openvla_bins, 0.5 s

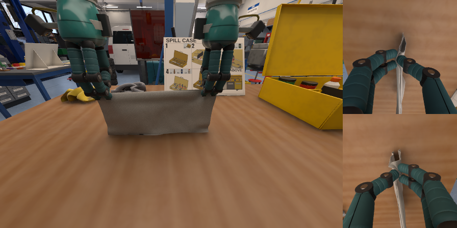R 90 -59 275, 0 87 50, 7 50 -86, 0, tips 0 -9 145, 12 5 146, -12 5 146. L -150 -51 256, 0 87 50, -8 -50 86, 0, tips 0 3 145, 12 -12 147, -12 -12 147. Base. Head 0 30. Camera 1067, 0 -87 -50

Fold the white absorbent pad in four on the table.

124 136 166 128 128 128 0 128 128 128 128 128 128 128 128 128 126 136 167 128 128 128 0 128 128 128 128 128 128 128 128 128 128 128 128 128 128
